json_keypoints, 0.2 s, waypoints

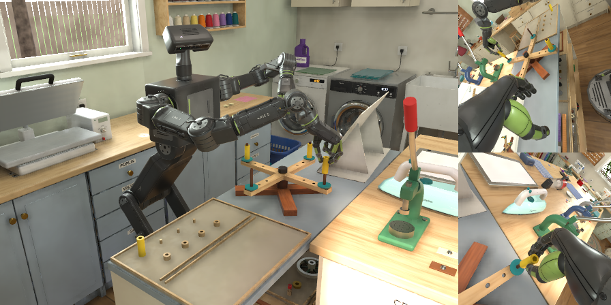R 666 -73 177, -3 5 -100, 90 43 0, 13, tips 14 33 124, 23 61 125, 7 61 125, -10 43 56, -22 42 51. L 317 290 205, -1 0 -100, -46 89 0, 72, tips 15 -3 124, 21 -90 125, 4 -90 126, -12 -91 121, -28 -93 108. Base. Camera 1088 -1209 663, -54 76 -36, 82 57 -2
{"right": {"points": [669.4, -78.2, 296.5, 651.2, -79.7, 176.8, 681.1, -65.6, 176.6], "thumb": [14.4, 32.7, 124.2], "index": [23.1, 60.8, 125.2], "middle": [6.8, 60.7, 125.3], "ring": [-10.1, 42.5, 56.0], "little": [-21.9, 42.1, 50.6]}, "left": {"points": [318.1, 290.7, 325.0, 296.0, 331.3, 205.1, 338.7, 249.6, 205.0], "thumb": [15.2, -3.2, 124.2], "index": [21.1, -90.4, 125.3], "middle": [4.2, -90.3, 125.5], "ring": [-12.4, -91.4, 121.4], "little": [-28.1, -92.9, 107.9]}, "base": [0.0, 0.0, 0.000]}

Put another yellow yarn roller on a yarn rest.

{"right": {"points": [668.9, -78.0, 291.3, 656.4, -76.7, 171.5, 674.8, -68.0, 171.5], "thumb": [14.9, 39.6, 122.1], "index": [22.5, 57.3, 124.0], "middle": [6.7, 58.1, 124.3], "ring": [-10.6, 42.1, 56.6], "little": [-21.4, 41.6, 50.9]}, "left": {"points": [318.1, 290.5, 325.0, 296.1, 331.1, 205.1, 338.7, 249.6, 205.0], "thumb": [15.2, -3.1, 125.0], "index": [21.2, -90.3, 125.8], "middle": [4.3, -90.4, 125.5], "ring": [-12.4, -91.1, 121.2], "little": [-28.1, -93.1, 107.9]}}
